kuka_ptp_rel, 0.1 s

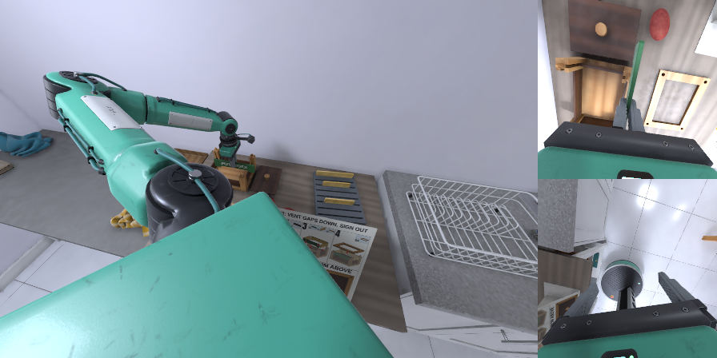R joints 76 73 -78 129 86 -92 76, 429 -330 292, 0 0 -100, -34 -94 0, 110. L joints 68 112 -97 110 88 -62 -47, 275 660 182, 0 1 -100, -72 -70 -1, 5. Torso joints 819. Base. Head 58 48. Camera 95 68 748, 35 57 -75, 85 -53 0

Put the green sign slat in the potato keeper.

R: PTP_REL {A1 -0.10, A2 -0.01, A3 -0.09, A4 -0.01, A5 -0.15, A6 0.12, A7 0.00}
L: PTP_REL {A1 1.45, A2 1.01, A3 -1.57, A4 -2.07, A5 0.95, A6 0.01, A7 -3.72}
L: GRIP(0.0)
SET_torso({t1 1.2})
